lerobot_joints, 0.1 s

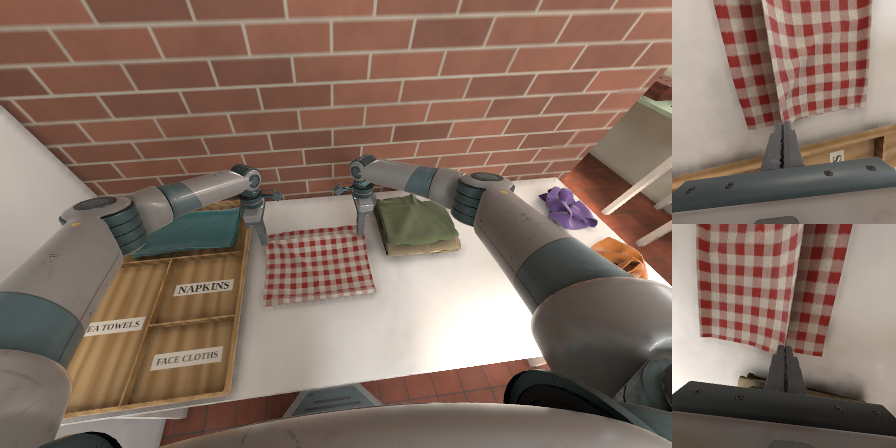R joints 68 20 -89 60 82 -82 -50, 670 -161 858, -19 0 -98, 98 0 -19, 2. L joints 69 23 -93 62 85 -79 -50, 666 191 857, -19 -1 -98, -98 -1 19, 2. Torso joints 859. Base. Head -7 51. Camera 134 -9 1578, 63 -7 -78, -11 -99 0
{"right_j1.pos": 67.6, "right_j2.pos": 19.7, "right_j3.pos": -88.7, "right_j4.pos": 59.5, "right_j5.pos": 82.0, "right_j6.pos": -81.9, "right_j7.pos": -49.7, "right_grip.pos": 2, "left_j1.pos": 69.3, "left_j2.pos": 23.1, "left_j3.pos": -93.2, "left_j4.pos": 61.9, "left_j5.pos": 85.3, "left_j6.pos": -79.2, "left_j7.pos": -50.2, "left_grip.pos": 2, "t1.pos": 858.6, "forward.pos": 0.0, "left.pos": 0.0, "turn_left.pos": 0.0, "pan.pos": -6.5, "tilt.pos": 50.6}

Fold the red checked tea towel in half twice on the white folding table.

{"right_j1.pos": 67.9, "right_j2.pos": 20.2, "right_j3.pos": -88.8, "right_j4.pos": 61.1, "right_j5.pos": 81.9, "right_j6.pos": -82.3, "right_j7.pos": -48.7, "right_grip.pos": 4, "left_j1.pos": 69.8, "left_j2.pos": 23.7, "left_j3.pos": -93.3, "left_j4.pos": 63.3, "left_j5.pos": 85.5, "left_j6.pos": -79.6, "left_j7.pos": -49.4, "left_grip.pos": 1, "t1.pos": 858.6, "forward.pos": -0.1, "left.pos": 0.0, "turn_left.pos": 0.0, "pan.pos": -6.5, "tilt.pos": 50.6}
